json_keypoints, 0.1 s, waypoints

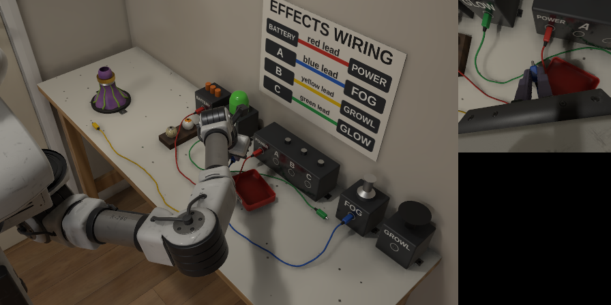R 733 -9 88, 44 23 -87, 46 -89 0, 12. Base. Camera 130 -705 923, 48 57 -67, 76 -65 -1
{"arm": {"points": [680.5, -36.6, 192.5, 726.2, 5.0, 88.4, 740.6, -23.1, 88.3]}, "base": [0.0, 0.0, 0.000]}

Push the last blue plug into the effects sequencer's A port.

{"arm": {"points": [701.2, -51.7, 186.5, 757.1, -28.9, 82.3, 761.7, -48.4, 82.4]}, "base": [-0.2, 0.7, 0.000]}
